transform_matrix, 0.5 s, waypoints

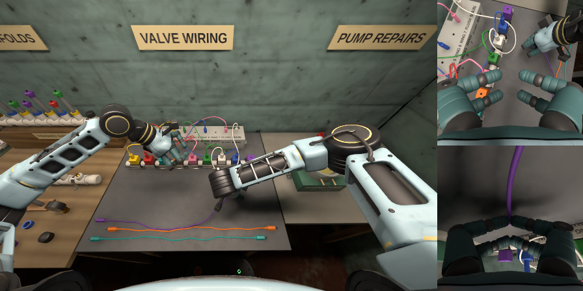R 400 -58 23, 38 -21 -90, 50 87 0, 0, tips 18 -9 108, 19 8 108, -19 6 109, -19 -6 109. L 440 117 190, 15 -57 -81, -97 -26 0, 21, tips 19 19 109, 19 -19 109, -19 -19 109, -19 19 109. Base. Head 0 49. Camera 132 1 590, 66 0 -75, 0 -100 0
right matrix: -0.782 0.497 0.377 0.400 0.448 0.868 -0.215 -0.058 -0.434 0.001 -0.901 0.023; gripper: 0.000; thumb: 0.018 -0.009 0.108; index: 0.019 0.008 0.108; middle: -0.019 0.006 0.109; ring: -0.019 -0.006 0.109
left matrix: 0.210 -0.966 0.153 0.440 -0.780 -0.260 -0.569 0.117 0.589 0.000 -0.808 0.190; gripper: 0.021; thumb: 0.019 0.019 0.109; index: 0.019 -0.019 0.109; middle: -0.019 -0.019 0.109; ring: -0.019 0.019 0.109
base: 0.000 0.000 0.000
head: -0.001 0.850

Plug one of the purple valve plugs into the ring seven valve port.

right matrix: -0.782 0.543 0.307 0.399 0.526 0.838 -0.143 -0.052 -0.335 0.050 -0.941 0.057; thumb: 0.018 -0.007 0.107; index: 0.019 0.006 0.107; middle: -0.019 0.003 0.106; ring: -0.019 -0.002 0.106
left matrix: 0.183 -0.968 0.173 0.434 -0.703 -0.251 -0.666 0.118 0.688 0.000 -0.726 0.186; gripper: 0.039; thumb: 0.019 0.028 0.112; index: 0.019 -0.028 0.112; middle: -0.019 -0.028 0.112; ring: -0.019 0.027 0.112
